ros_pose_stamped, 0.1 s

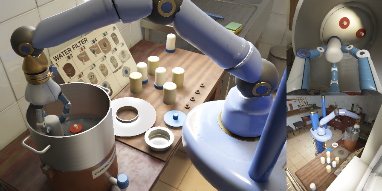R 450 432 256, 0 1 -100, -99 -17 0, 40, tips 0 -28 146, 23 14 146, -24 15 145. Base. Camera -144 671 805, 54 -57 -62, -73 -68 -1
pose: {position: {x: 0.4497, y: 0.4321, z: 0.2563}, orientation: {x: -0.766, y: 0.643, z: 0.004, w: 0.001}}
gripper: {position: 0.0398}
thumb: {thumb_x: 0.0000, thumb_y: -0.0282, thumb_z: 0.1462}
index: {index_x: 0.0232, index_y: 0.0139, index_z: 0.1457}
middle: {middle_x: -0.0244, middle_y: 0.0149, middle_z: 0.1453}
base: {forward: 0.0000, left: 0.0000, turn_left: 0.000}

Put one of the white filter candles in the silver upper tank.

pose: {position: {x: 0.4505, y: 0.4316, z: 0.2560}, orientation: {x: -0.751, y: 0.660, z: 0.004, w: 0.001}}
gripper: {position: 0.0251}
thumb: {thumb_x: 0.0010, thumb_y: -0.0199, thumb_z: 0.1436}
index: {index_x: 0.0103, index_y: 0.0068, index_z: 0.1406}
middle: {middle_x: -0.0129, middle_y: 0.0090, middle_z: 0.1407}
base: {forward: 0.0000, left: 0.0001, turn_left: 0.000}
